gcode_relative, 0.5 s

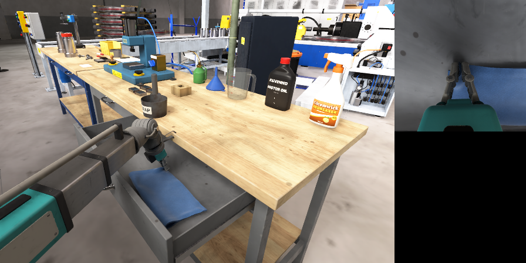R 408 -664 763, 0 -35 -94, -100 -1 1, 4. Camera -212 -296 1277, 68 -58 -45, -64 -77 2

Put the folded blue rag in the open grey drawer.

G91 G1 X-2.2 Y5.9 Z19.0 A1.0 B25.4 C2.0 S0.0
